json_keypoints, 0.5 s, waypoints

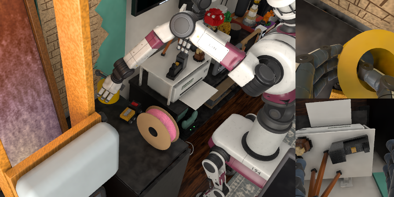R 528 60 325, 0 0 -100, 0 100 0, 126, tips 0 -75 145, 23 74 147, 0 74 147, -23 74 147. L 699 484 134, 42 11 -90, 39 -92 6, 20, tips 0 21 144, 23 -11 146, 0 -17 146, -23 -16 146. Camera -120 1204 1206, 43 -56 -71, -74 -67 8
{"right": {"points": [527.8, 60.5, 444.5, 527.6, -12.6, 324.5, 527.6, 133.5, 324.5], "thumb": [0.0, -75.3, 145.1], "index": [23.0, 73.6, 146.7], "middle": [0.0, 73.6, 146.7], "ring": [-23.0, 73.6, 146.7]}, "left": {"points": [648.8, 470.2, 242.3, 706.8, 465.6, 135.5, 691.1, 502.3, 132.9], "thumb": [0.0, 20.6, 144.4], "index": [23.0, -11.3, 146.0], "middle": [0.0, -17.1, 146.1], "ring": [-23.0, -15.6, 146.3]}}

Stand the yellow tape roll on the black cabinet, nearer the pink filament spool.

{"right": {"points": [527.4, 60.8, 444.6, 527.4, -12.3, 324.6, 527.4, 133.8, 324.6]}, "left": {"points": [539.9, 525.7, 248.3, 594.6, 527.4, 140.8, 584.8, 550.6, 139.1], "thumb": [0.0, -7.2, 131.5], "index": [23.0, 3.6, 140.1], "middle": [0.0, -2.1, 140.1], "ring": [-23.0, 0.2, 140.4]}}
